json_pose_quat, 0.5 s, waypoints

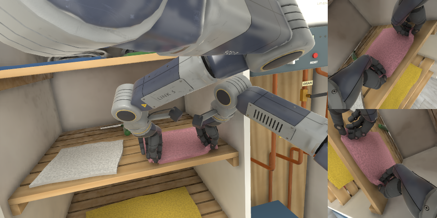R 516 -60 956, 15 -22 -97, 94 33 7, 4, tips 16 41 122, 20 60 124, 4 60 124, -12 58 122, -28 60 109. L 506 124 955, 5 1 -100, -92 39 -4, 4, tips 16 -41 122, 21 -60 124, 4 -61 124, -12 -59 122, -28 -60 109. Camera -63 186 1249, 95 -17 -25, -21 -97 -11
{"right": {"position": [0.516, -0.060, 0.956], "rotation": [0.124, 0.576, 0.807, -0.046], "gripper": 0.004, "thumb": [0.016, 0.041, 0.122], "index": [0.020, 0.060, 0.124], "middle": [0.004, 0.060, 0.124], "ring": [-0.012, 0.058, 0.122], "little": [-0.028, 0.060, 0.109]}, "left": {"position": [0.506, 0.124, 0.955], "rotation": [0.023, -0.551, 0.834, -0.011], "gripper": 0.004, "thumb": [0.016, -0.041, 0.122], "index": [0.021, -0.060, 0.124], "middle": [0.004, -0.061, 0.124], "ring": [-0.012, -0.059, 0.122], "little": [-0.028, -0.060, 0.109]}}

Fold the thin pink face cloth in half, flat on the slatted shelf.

{"right": {"position": [0.511, -0.060, 0.963], "rotation": [0.121, 0.575, 0.808, -0.051], "gripper": 0.000, "thumb": [0.016, 0.043, 0.121], "index": [0.020, 0.057, 0.123], "middle": [0.004, 0.059, 0.123], "ring": [-0.012, 0.057, 0.122], "little": [-0.027, 0.058, 0.109]}, "left": {"position": [0.500, 0.126, 0.962], "rotation": [0.020, -0.550, 0.835, -0.007], "gripper": 0.000, "thumb": [0.016, -0.044, 0.121], "index": [0.021, -0.057, 0.124], "middle": [0.004, -0.058, 0.124], "ring": [-0.012, -0.056, 0.122], "little": [-0.028, -0.058, 0.109]}}
